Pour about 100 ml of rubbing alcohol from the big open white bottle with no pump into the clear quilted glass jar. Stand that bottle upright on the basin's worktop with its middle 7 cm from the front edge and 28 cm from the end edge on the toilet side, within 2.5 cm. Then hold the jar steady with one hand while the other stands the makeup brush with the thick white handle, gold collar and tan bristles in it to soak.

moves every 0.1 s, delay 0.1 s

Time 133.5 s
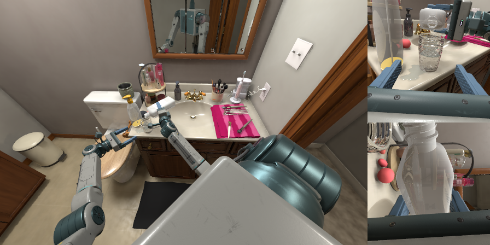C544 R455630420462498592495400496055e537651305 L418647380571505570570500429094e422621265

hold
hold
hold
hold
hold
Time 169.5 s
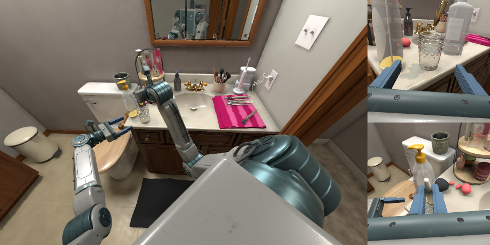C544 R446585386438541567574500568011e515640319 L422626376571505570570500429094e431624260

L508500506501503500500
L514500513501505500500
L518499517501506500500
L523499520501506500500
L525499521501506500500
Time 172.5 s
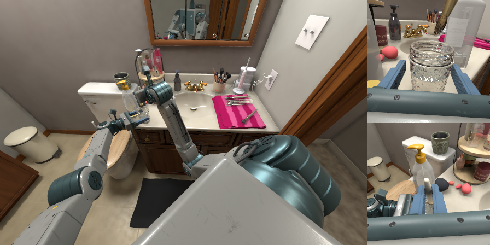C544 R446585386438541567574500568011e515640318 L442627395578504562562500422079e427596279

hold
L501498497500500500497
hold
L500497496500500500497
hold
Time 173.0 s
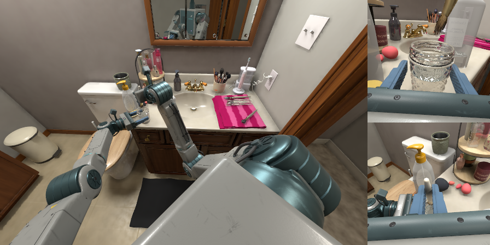C544 R446585386438541567574500568011e515640318 L442627395578504562562500422070e426595279

L501498496500500500497
L501498497
L501498497500500500497
hold
L501497497501500500497
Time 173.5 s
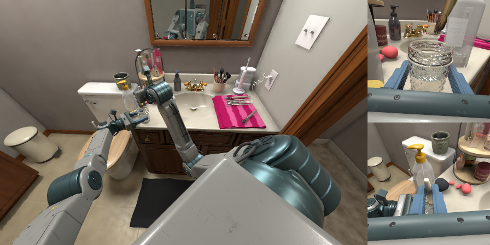C544 R446585386438541567574500568011e515640318 L442627394578504562562500422065e427596279

hold
hold
hold
hold
hold
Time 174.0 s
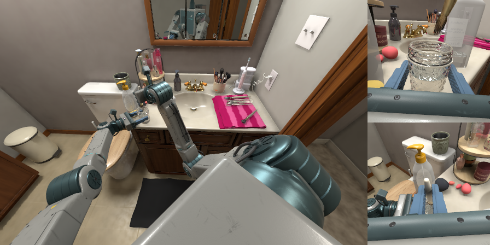C544 R446585386438541567574500568011e515640318 L442627395578503562562500422065e427595279

R500501499
R500504499
R500509500
R499512501
R499515501
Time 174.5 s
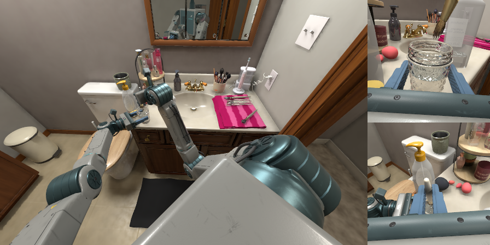C544 R446587386438541567574500568011e516640318 L442627395578503562562500422065e427595279

R499516501500500501500
R499516501
R498515501
R498516501
R497516501
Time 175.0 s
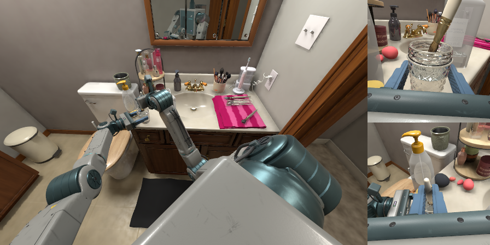C544 R445595387438541567574500568011e520643314 L442627395578503562562500422065e426595279

R498517501
R498517501
R498516501
R497516501
R497516501
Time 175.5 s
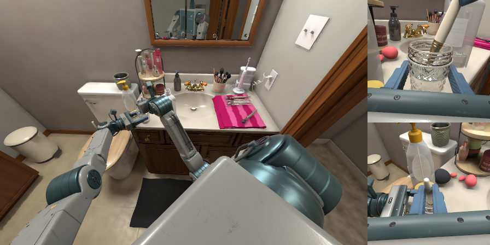C544 R444602389438540567574500568011e523646310 L442627395578503562562500422065e426595279

R497515501
R498513500
R499511500
R500509499
R500507500
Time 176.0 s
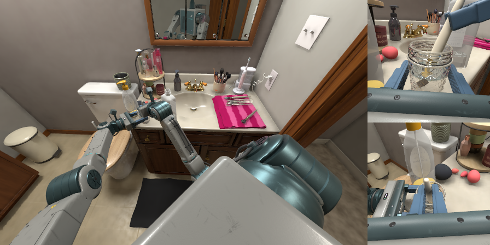C544 R443609389438541567574500568011e525648306 L442627395578503562562500422065e426595279

R499505499
R499504500
hold
hold
L500497497500500500500
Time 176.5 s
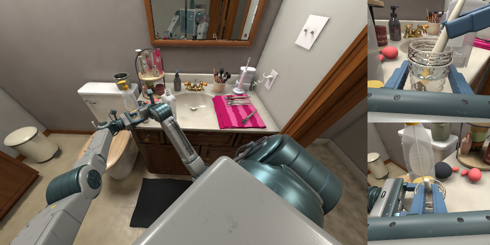C544 R443611390438540567574500568011e526648305 L442627395578503562562501422065e426595279

hold
hold
hold
R500500499500500499539
hold
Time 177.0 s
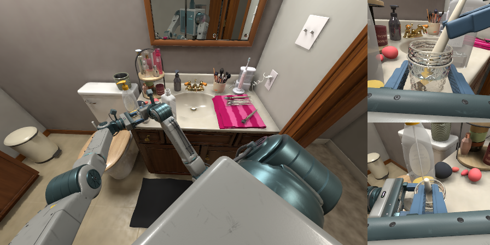C544 R443611390438540567574500568011e526648305 L442627395578503562562500422065e426595279

hold
hold
hold
L501497496
hold
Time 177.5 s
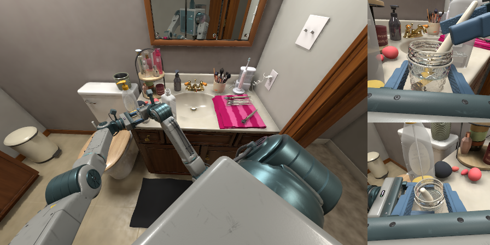C544 R443612390438541567574500568050e526648305 L442627395578503562562500422065e426595279

hold
hold
R500498498
hold
hold
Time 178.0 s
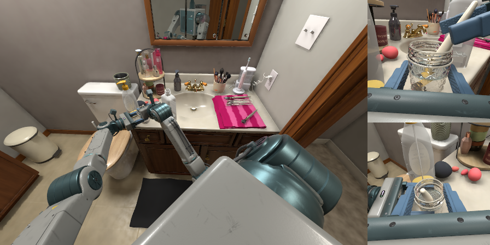C544 R443611390438541567574500568050e526648305 L442627394578504562562500422065e427596279

R503497495
R507496490500500501500
R512495484501500501500
R517494479502500502503
R520494476
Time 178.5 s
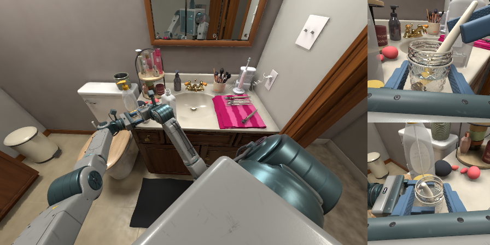C544 R446611387438540567574500568050e528649304 L442627394578503562562500422065e427596279

R521494475502500502500
R520494475
R520493475502500501505
R520494475502500501500
R519495475502500502500
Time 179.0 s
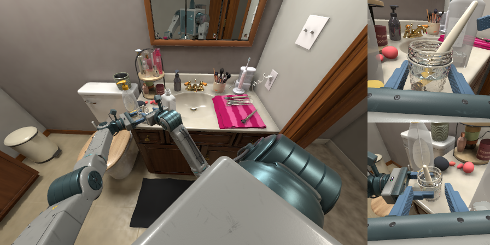C544 R454609377437537568574500568055e536652297 L442627394578503562562500422065e427596279

R516496479
R513497483
hold
R504498494501500500500
hold
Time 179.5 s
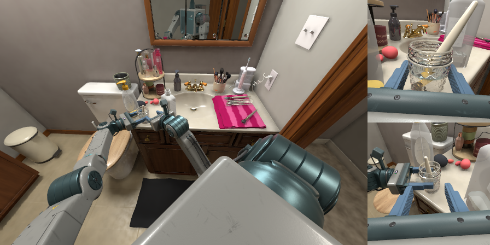C544 R460608370436535569574500568055e543653292 L442627394578503562562500422065e427596279

R500498498
hold
hold
L500497497500500500523
hold
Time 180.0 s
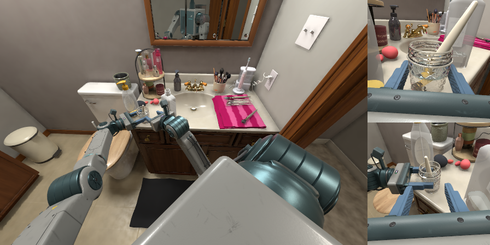C544 R460608370436534569574500568055e543654291 L442627394578503562562500422065e427596279

hold
hold
hold
hold
hold
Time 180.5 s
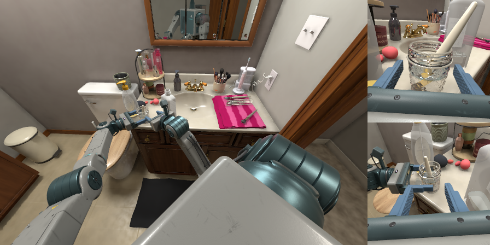C544 R460608370436534569574500568055e543654291 L442627395578504562562500422088e427596279

L501498497
hold
hold
hold
hold
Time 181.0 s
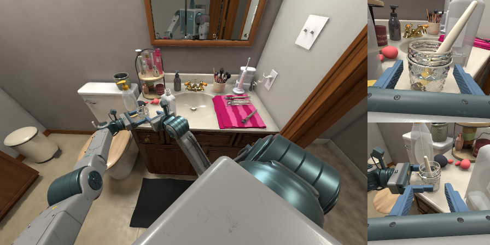C544 R460608370436534569574500568055e543654291 L442627394578504562562500422088e427596279

R500498497500499500503 L499498496
R501498495501499501507 L496497494
R501499493 L493497491
R500499491501499501512 L490497488
R499499489501498502500 L487498485
